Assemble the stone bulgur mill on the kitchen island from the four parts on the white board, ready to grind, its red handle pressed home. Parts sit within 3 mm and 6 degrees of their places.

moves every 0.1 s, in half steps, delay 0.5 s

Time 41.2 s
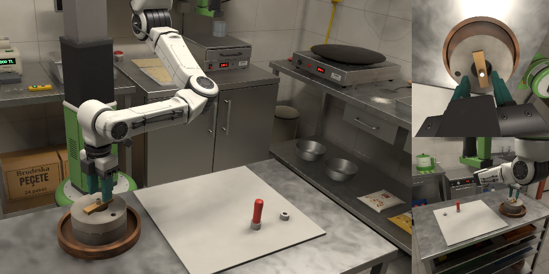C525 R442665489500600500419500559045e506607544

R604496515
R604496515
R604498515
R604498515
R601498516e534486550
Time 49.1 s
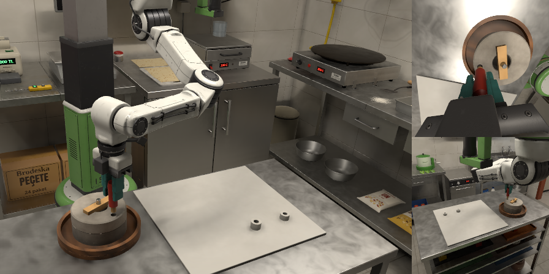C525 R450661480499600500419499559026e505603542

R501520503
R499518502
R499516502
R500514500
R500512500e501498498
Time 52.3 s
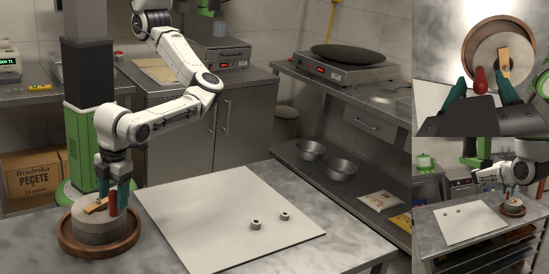C525 R450662480497600499419499559060e506604543

R506470580
R504486575
R501494558e529492523
R501496538e523472511
R500498518e513478504
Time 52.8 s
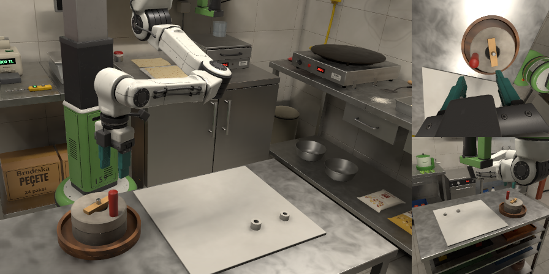C525 R450643490497600498419499559060e513596545

R499500506
hold
hold
hold
hold
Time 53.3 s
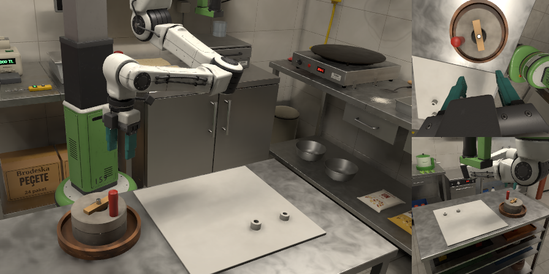C525 R451641503498600498419499559060e520594550

hold
hold
hold
hold
hold
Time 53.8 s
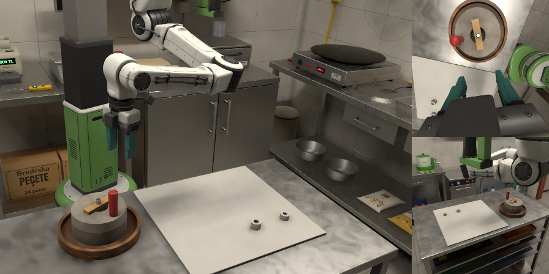C525 R451641503497600499419499559060e520594550

hold
hold
hold
hold
hold
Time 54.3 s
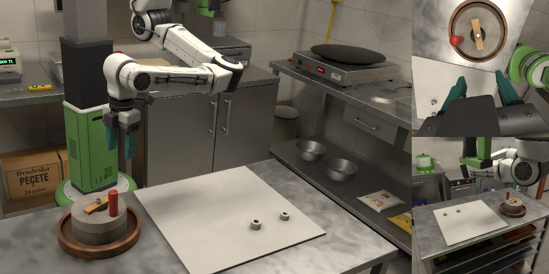C525 R451641503497600499419499559060e520594550

done
